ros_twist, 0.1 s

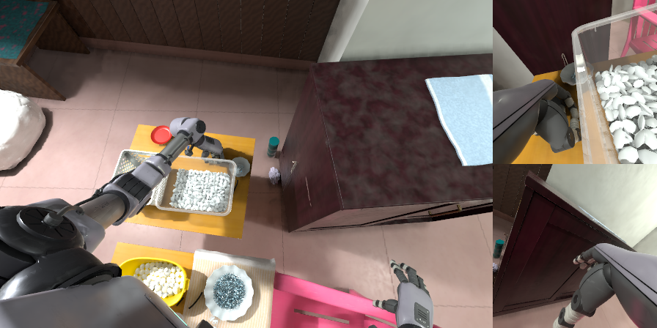R 373 -315 221, 23 7 -97, 97 9 24, 96, tips 15 -12 123, 26 105 124, 5 106 125, -16 106 122, -40 102 103. L 398 365 -1, -31 -13 -94, -74 66 15, 0, tips 15 -39 108, 21 -51 110, 5 -43 70, -11 -41 63, -27 -38 57. Base. Head 38 69. Camera 204 35 905, 28 22 -93, 62 -79 0

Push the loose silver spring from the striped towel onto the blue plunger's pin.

right_twist: {linear: {x: 0.000, y: 0.000, z: 0.000}, angular: {x: 0.00, y: 0.00, z: 0.00}}
right_gripper: {position: 0.096}
right_thumb: {thumb_x: 0.000, thumb_y: 0.000, thumb_z: 0.000}
right_index: {index_x: 0.000, index_y: 0.000, index_z: 0.000}
right_middle: {middle_x: 0.000, middle_y: 0.000, middle_z: 0.000}
right_ring: {ring_x: 0.000, ring_y: 0.000, ring_z: 0.000}
right_little: {little_x: 0.000, little_y: 0.000, little_z: 0.000}
left_twist: {linear: {x: 0.032, y: 0.034, z: -0.006}, angular: {x: 0.40, y: -0.26, z: 0.14}}
left_gripper: {position: 0.000}
left_thumb: {thumb_x: 0.000, thumb_y: 0.000, thumb_z: 0.000}
left_index: {index_x: 0.000, index_y: 0.000, index_z: 0.000}
left_middle: {middle_x: 0.000, middle_y: 0.000, middle_z: 0.000}
left_ring: {ring_x: 0.000, ring_y: 0.000, ring_z: 0.000}
left_little: {little_x: 0.000, little_y: 0.000, little_z: 0.000}
cmd_vel: {linear: {x: 0.000, y: 0.000}, angular: {z: 0.00}}
head: {pan: 0.00, tilt: 0.00}
